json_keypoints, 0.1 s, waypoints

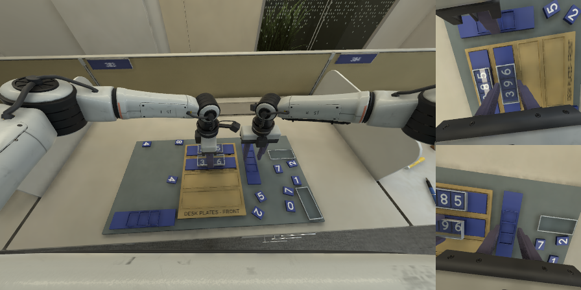R 487 -144 52, 0 0 -100, 3 -100 0, 49. L 468 31 65, 0 0 -100, -100 -5 0, 48. Base. Head 0 52. Camera 145 0 572, 61 0 -79, 0 -100 0
{"right": {"points": [487.7, -144.4, 172.1, 486.4, -109.7, 52.1, 488.6, -179.1, 52.1]}, "left": {"points": [467.6, 31.3, 184.8, 433.7, 29.6, 64.7, 502.1, 32.7, 64.8]}, "base": [0.0, 0.0, 0.000], "head": [0.001, 0.909]}

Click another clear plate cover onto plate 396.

{"right": {"points": [487.7, -145.0, 172.8, 486.4, -110.3, 52.8, 488.6, -179.7, 52.9]}, "left": {"points": [468.1, 31.3, 178.0, 439.1, 29.8, 58.0, 497.6, 32.5, 58.0]}, "base": [0.0, 0.0, -0.001], "head": [-0.011, 0.896]}
